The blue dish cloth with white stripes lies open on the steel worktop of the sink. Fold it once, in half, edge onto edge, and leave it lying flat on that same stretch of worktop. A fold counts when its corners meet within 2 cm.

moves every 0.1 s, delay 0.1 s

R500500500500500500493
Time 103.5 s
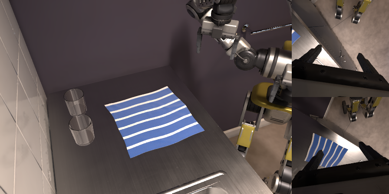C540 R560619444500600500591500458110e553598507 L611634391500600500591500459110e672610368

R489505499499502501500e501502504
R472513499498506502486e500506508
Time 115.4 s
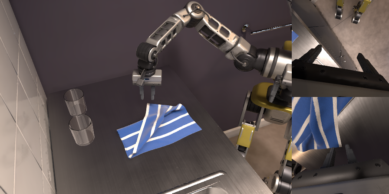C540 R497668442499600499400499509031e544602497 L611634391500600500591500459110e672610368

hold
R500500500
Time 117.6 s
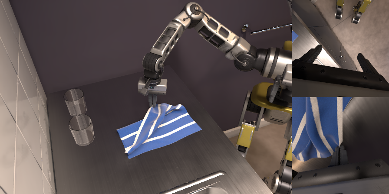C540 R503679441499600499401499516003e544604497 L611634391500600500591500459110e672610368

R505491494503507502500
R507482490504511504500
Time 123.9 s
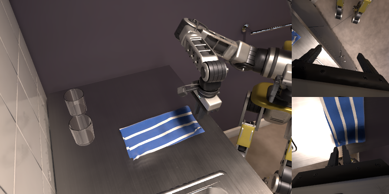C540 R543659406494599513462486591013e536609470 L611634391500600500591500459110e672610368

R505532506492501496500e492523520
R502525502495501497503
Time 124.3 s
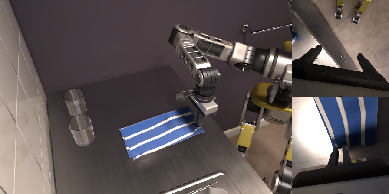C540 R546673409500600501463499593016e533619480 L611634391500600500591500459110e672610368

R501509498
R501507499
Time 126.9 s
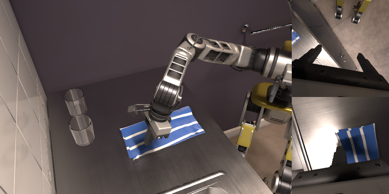C540 R494665378471596495462494592000e539615448 L611634391500600500591500459110e672610368

R483504491
hold
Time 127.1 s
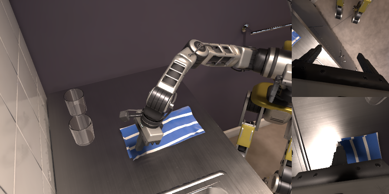C540 R488666375467594494463493593000e540617442 L611634391500600500591500459110e672610368

R499500499
hold
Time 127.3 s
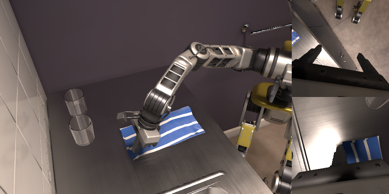C540 R486667374466594493463493593000e541618441 L611634391500600500591500459110e672610368

R498500501500500500524
R494501508500502499500
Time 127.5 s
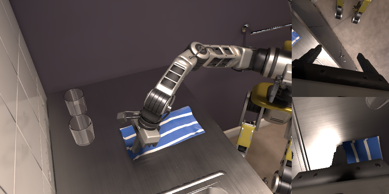C540 R486667374466594493463493593002e541618441 L611634391500600500591500459110e672610368

R489503516499505498533
R486504521499506498500
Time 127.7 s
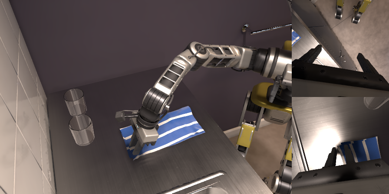C540 R485667377467594494465494593038e540618441 L611634391500600500591500459110e672610368

R486504523499506497528
R486504522499506497500
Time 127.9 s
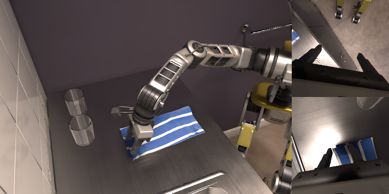C540 R482668381468595494469495595065e539618444 L611634391500600500591500459110e672610368

R486507521499507497500
R491513514499507497500
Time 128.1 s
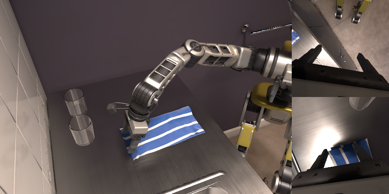C540 R479669386470595495473497596079e537619447 L611634391500600500591500459110e672610368

R496518507499505497500
R499517502500503499500
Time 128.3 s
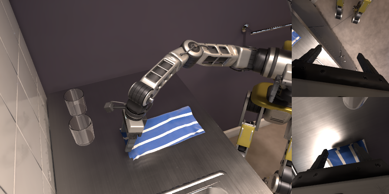C540 R477672389472596496478498598079e536620448 L611634391500600500591500459110e672610368

R500512500
R501509500
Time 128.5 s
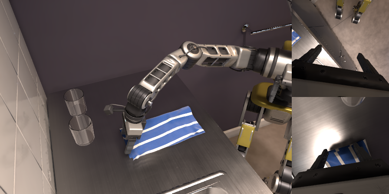C540 R477676389472596496480498598079e536622449 L611634391500600500591500459110e672610368

R500507500
R500505500
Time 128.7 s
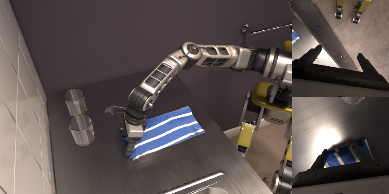C540 R477677389472596496480498598079e536622449 L611634391500600500591500459110e672610368

R500503500500500500505
hold
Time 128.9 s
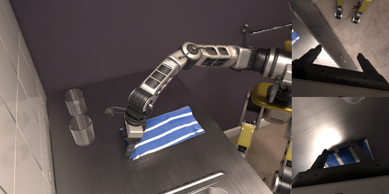C540 R477678389472596496480498598079e536622449 L611634391500600500591500459110e672610368

R499502502500500499506
R499502503
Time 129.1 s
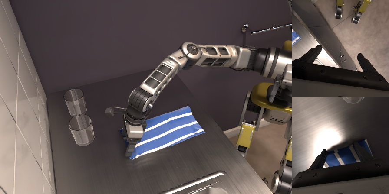C540 R477678389472596496480499598089e535623449 L611634391500600500591500459110e672610368

R499502503501500500506
R499502504
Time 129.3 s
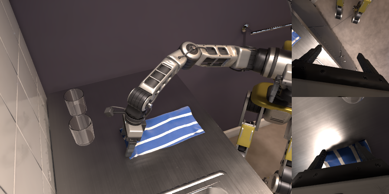C540 R477678390473596495480499598095e535622450 L611634391500600500591500459110e672610368

R499502504
hold
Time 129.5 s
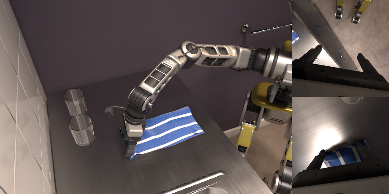C540 R477678390473596496480499598095e535622450 L611634391500600500591500459110e672610368

R500501502
R500493501
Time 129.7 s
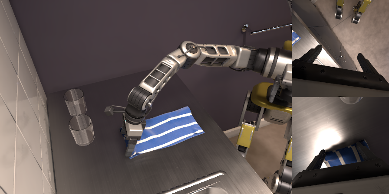C540 R477678390473596495480499598095e535622451 L611634391500600500591500459110e672610368

R500483501500500499500
R503471501500500498500
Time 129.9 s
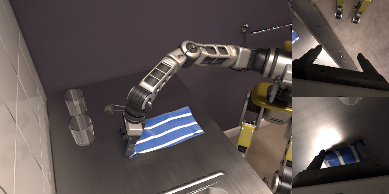C540 R477676391473596496480498598095e535622451 L611634391500600500591500459110e672610368

R506464502500500498500
R513462504500500498500
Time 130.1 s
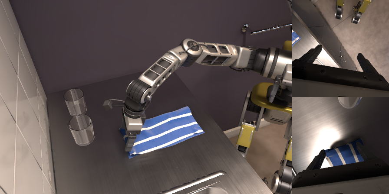C540 R477669391474597496480499598095e536620450 L611634391500600500591500459110e672610368

R520464507500500497500
R524466509
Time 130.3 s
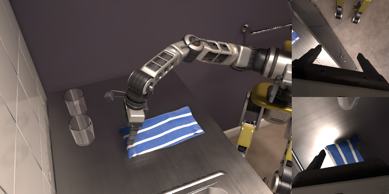C540 R481661392476597495480500598095e537616451 L611634391500600500591500459110e672610368

R524468509501500498500
R521472508501500498500
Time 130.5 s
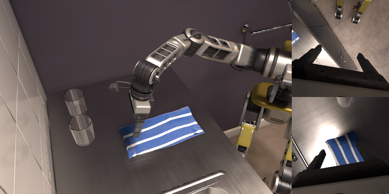C540 R486654394477597495480500598095e537612455 L611634391500600500591500459110e672610368

R517478506500500498500
R510488503
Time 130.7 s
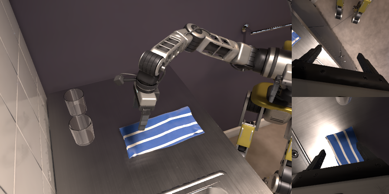C540 R490648395478598496480500598095e538608458 L611634391500600500591500459110e672610368

R504496501500500499500
hold
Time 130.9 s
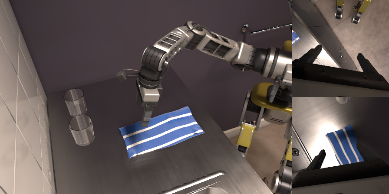C540 R492646396479598496480500598095e539607459 L611634391500600500591500459110e672610368

hold
hold
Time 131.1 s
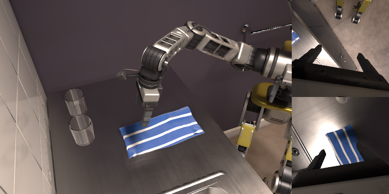C540 R492646396479598496480500598095e539607459 L611634391500600500591500459110e672610368

hold
hold
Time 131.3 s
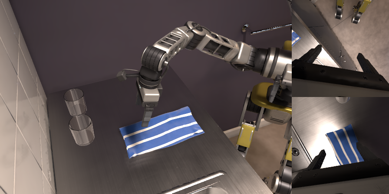C540 R492646396480598496480500598095e539607459 L611634391500600500591500459110e672610368

hold
hold
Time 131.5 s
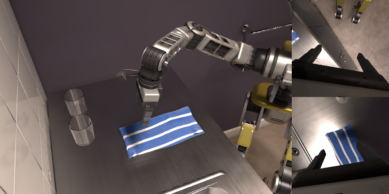C540 R492646396480598496480500598095e539607459 L611634391500600500591500459110e672610368

hold
hold
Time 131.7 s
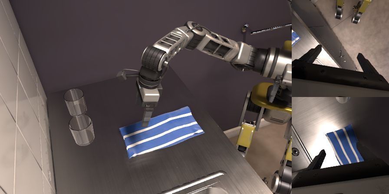C540 R492646396479598496480500598095e539607459 L611634391500600500591500459110e672610368

done
